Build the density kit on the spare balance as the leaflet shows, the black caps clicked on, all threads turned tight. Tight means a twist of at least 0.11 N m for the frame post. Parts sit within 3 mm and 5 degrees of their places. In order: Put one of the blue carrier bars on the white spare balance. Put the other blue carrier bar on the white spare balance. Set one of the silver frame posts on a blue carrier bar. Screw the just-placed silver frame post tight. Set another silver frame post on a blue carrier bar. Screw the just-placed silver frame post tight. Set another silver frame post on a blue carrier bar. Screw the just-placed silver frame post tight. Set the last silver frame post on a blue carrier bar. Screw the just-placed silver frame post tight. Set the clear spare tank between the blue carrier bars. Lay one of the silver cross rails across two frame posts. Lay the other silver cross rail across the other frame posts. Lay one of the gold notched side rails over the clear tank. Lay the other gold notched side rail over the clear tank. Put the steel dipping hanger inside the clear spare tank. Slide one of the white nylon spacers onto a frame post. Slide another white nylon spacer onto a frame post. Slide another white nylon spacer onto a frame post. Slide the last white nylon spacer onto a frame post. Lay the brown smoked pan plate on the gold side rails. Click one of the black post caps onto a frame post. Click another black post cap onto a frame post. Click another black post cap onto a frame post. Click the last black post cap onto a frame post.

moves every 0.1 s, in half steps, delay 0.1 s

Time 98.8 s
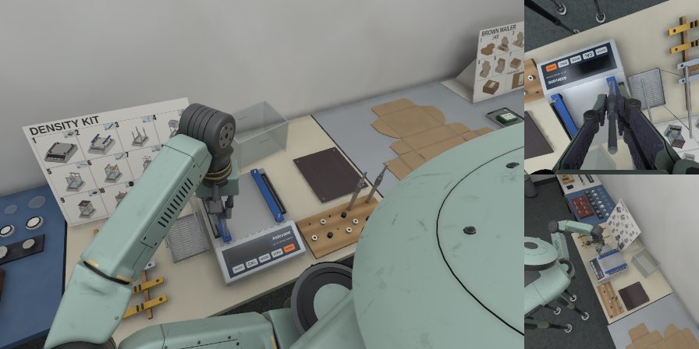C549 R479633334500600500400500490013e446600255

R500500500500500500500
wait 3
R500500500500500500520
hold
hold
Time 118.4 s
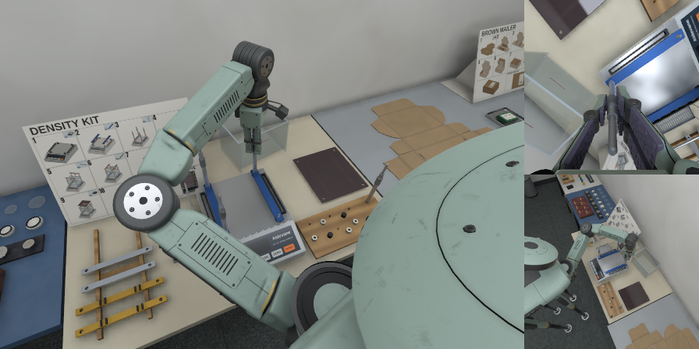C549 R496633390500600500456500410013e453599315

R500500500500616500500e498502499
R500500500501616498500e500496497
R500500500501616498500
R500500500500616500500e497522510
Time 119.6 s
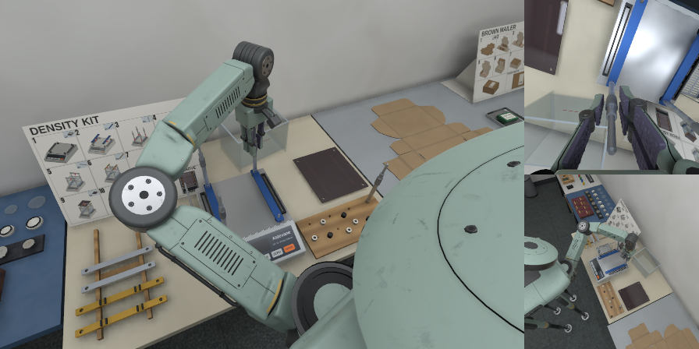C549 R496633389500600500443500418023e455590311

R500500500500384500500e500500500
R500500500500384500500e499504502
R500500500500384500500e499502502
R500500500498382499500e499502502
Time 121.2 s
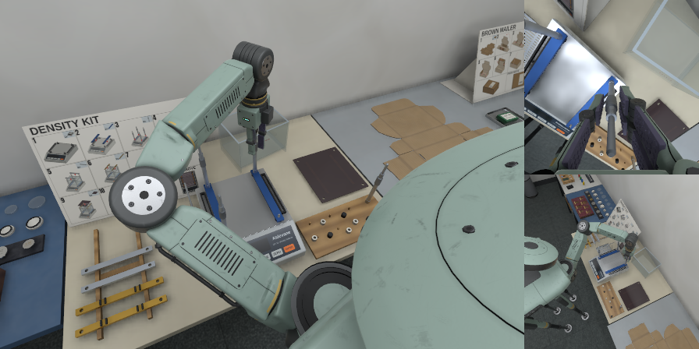C549 R496633389501600500520500598023e455590311

R500500500499384502500e501498498
R500500500499384502500
R500500500500394500500
R500500500500434500500
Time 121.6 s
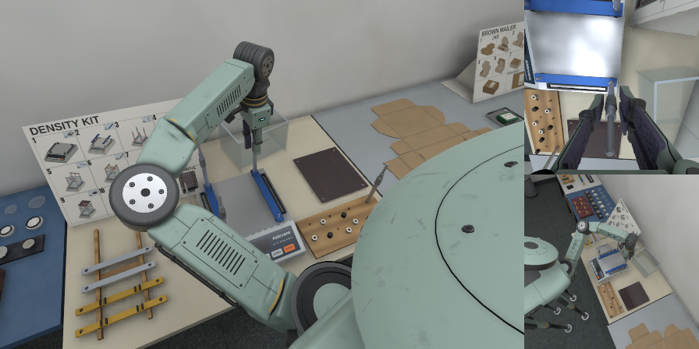C549 R496633390500600500439500579023e457586310

R500500500500476500500
hold
hold
R498500499500550500486
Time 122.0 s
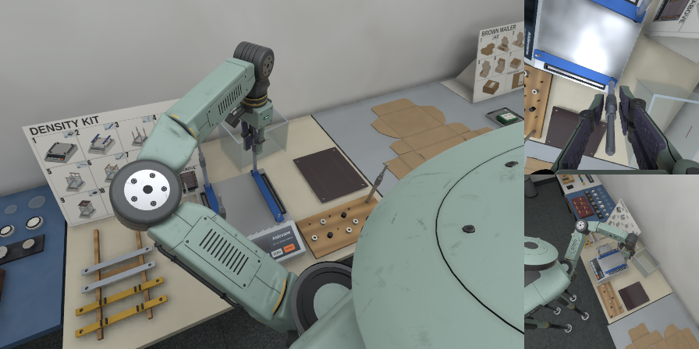C549 R496633390500600500431500572023e457584309

R500500500500600500500
R500500500501618498500e481550520
R500500500501616498500
R499500502500614500500
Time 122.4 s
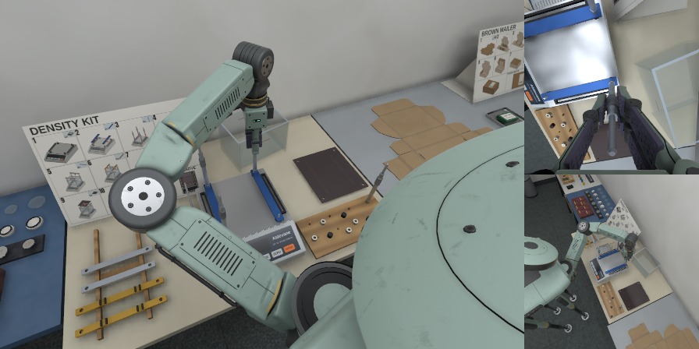C549 R496633389501600500494500600014e454591312

R499500502500616500500
R500500500500618500494e495526512
R502500501501616498500e499510504
R502500501501618498500
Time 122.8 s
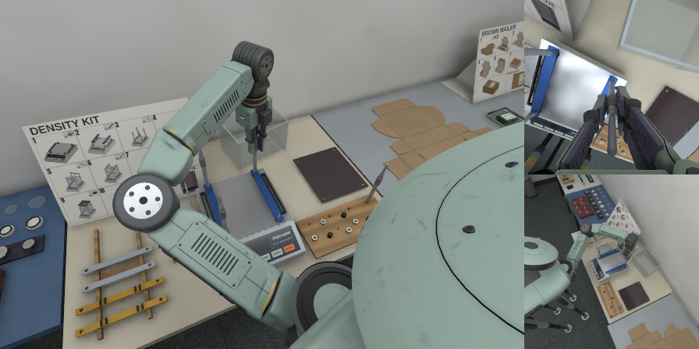C549 R496633389500600499580500560013e453599315

R502500501503618500500e498502499
R500500500501620498500e498500499
R500500500501618498500e500496497
R500500500501616498500e498502499
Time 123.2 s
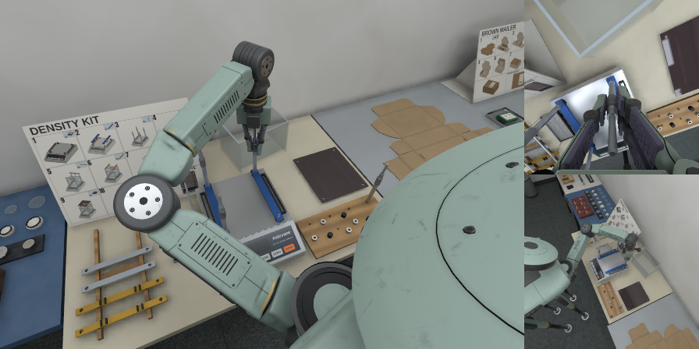C549 R496633389500600500597500476013e453599315

R500500500501616498500e500498497
R500500500501618498500e498502499
R500500500501618498500e501496498
R500500500500618500500e500502503
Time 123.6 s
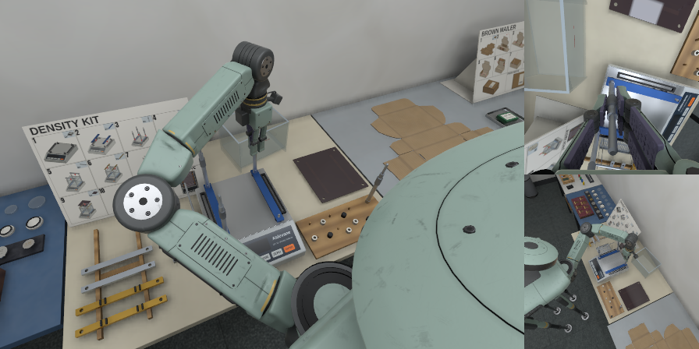C549 R496633389500600500553500415013e453599315

R500500500500618500500e500498500
R500500500500618500500
R500500500500618500500e500500500
R500500500500618500500e500500500
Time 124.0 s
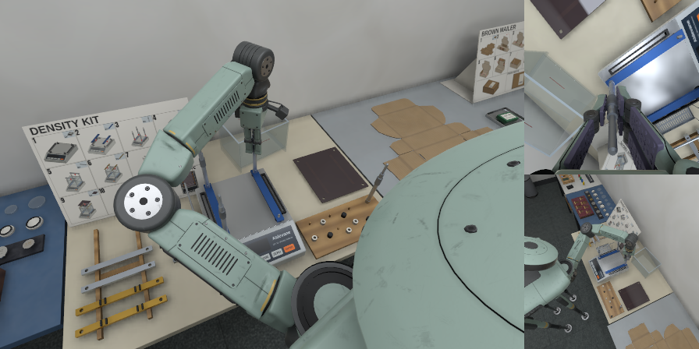C549 R496633390500600500457500410013e453600316

R500500500501616498500e501494496
R500500500501616498500e498502499
R498500499501620498500e500496497
R500500500500616500500e500502500
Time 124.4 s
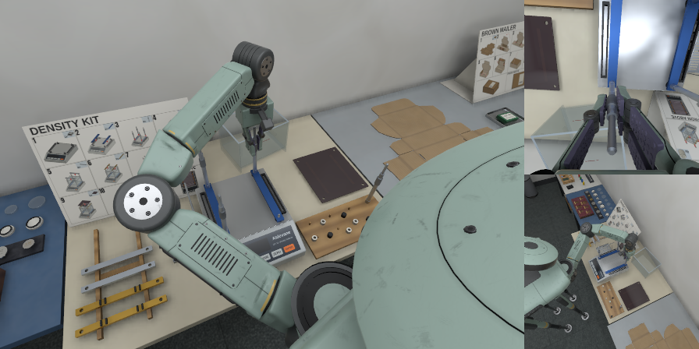C549 R496633389501600500403501476013e453599315

R500500500500600500510
R499500502500518500509
R499500502500430500500
R501500498500390500500
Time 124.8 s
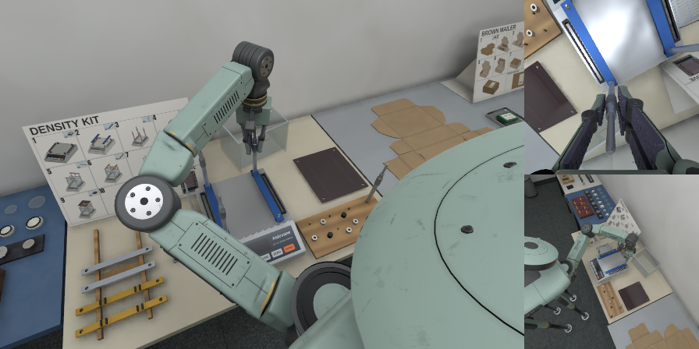C549 R496633390500600500400500492023e453599315

R501500498500384500500
R500500500500384500500e512454482
R498500499500382500500e509468486
R498500499500380500500e504486493
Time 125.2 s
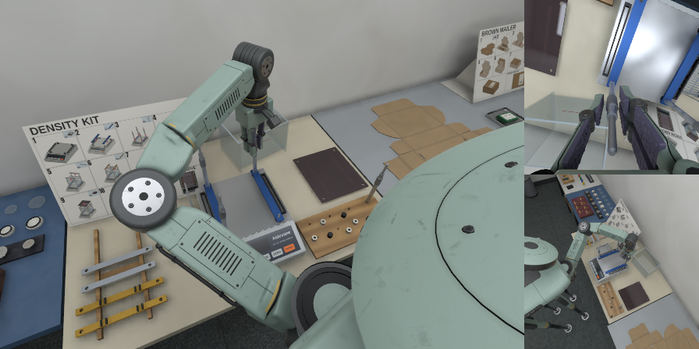C549 R496633389500600500442500418023e455591312

R500500500500382500500e500500500
R502500501500384500500e503496500
R502500501500382500500e500502503
R500498500500382500500e500500500
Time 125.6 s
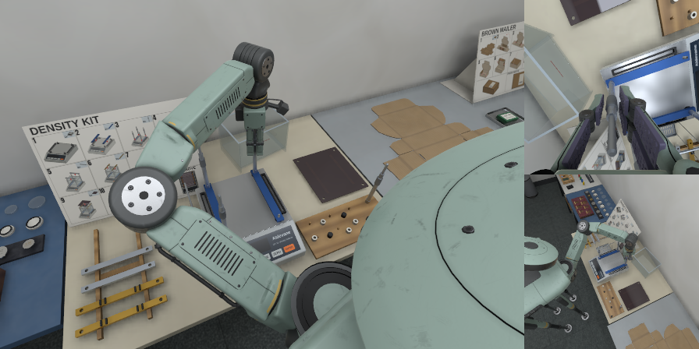C549 R496633389500600500516500401023e455590311

R499500502498382499500e499504502
R500500500498382499500e499504502
R500500500499382502500e500500500
R500500500499384502500e501496498
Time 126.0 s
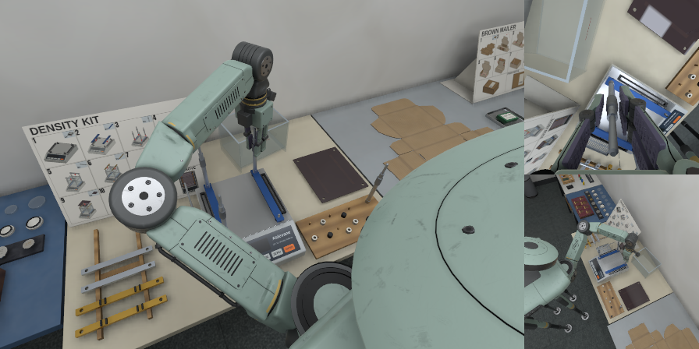C549 R496633390501600500592499461023e455591312

R500500500500386500500e501496498
R500500500500382500500e497504500
R500500500499384502500e500498500
R500500500499382502500e499504502
